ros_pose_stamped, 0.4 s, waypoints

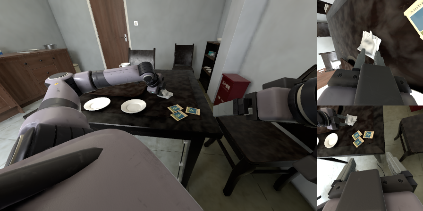R 408 121 913, 37 65 -67, 80 -59 -12, 94. L 476 507 805, 64 29 -72, -64 -31 -70, 29. Camera 113 70 1080, 52 66 -55, 79 -62 0
right_pose: {position: {x: 0.4075, y: 0.1212, z: 0.9129}, orientation: {x: -0.825, y: -0.391, z: -0.335, w: 0.232}}
right_gripper: {position: 0.0936}
left_pose: {position: {x: 0.4764, y: 0.5065, z: 0.8053}, orientation: {x: -0.784, y: 0.493, z: -0.207, w: 0.315}}
left_gripper: {position: 0.0291}

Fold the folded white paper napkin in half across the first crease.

right_pose: {position: {x: 0.4076, y: 0.1211, z: 0.9129}, orientation: {x: -0.825, y: -0.391, z: -0.335, w: 0.232}}
left_pose: {position: {x: 0.4955, y: 0.5139, z: 0.8290}, orientation: {x: -0.836, y: 0.531, z: -0.079, w: 0.115}}
left_gripper: {position: 0.0551}
